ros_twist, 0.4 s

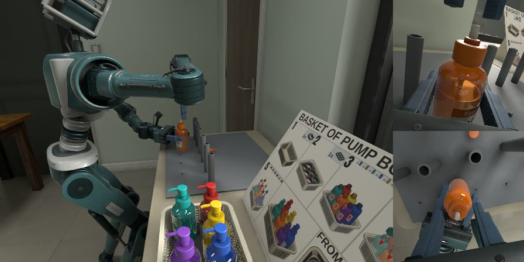R 344 -231 991, -1 2 -100, -46 -89 -1, 40. L 339 -227 895, 51 -86 0, -86 -51 0, 53. Base. Camera -114 -1010 1241, 52 78 -34, 82 -57 -4

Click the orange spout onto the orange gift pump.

right_twist: {linear: {x: 0.020, y: -0.026, z: 0.005}, angular: {x: 0.05, y: 0.02, z: 0.72}}
right_gripper: {position: 0.040}
left_twist: {linear: {x: 0.000, y: 0.000, z: 0.000}, angular: {x: 0.00, y: 0.00, z: 0.00}}
left_gripper: {position: 0.044}
cmd_vel: {linear: {x: 0.000, y: 0.000}, angular: {z: 0.000}}
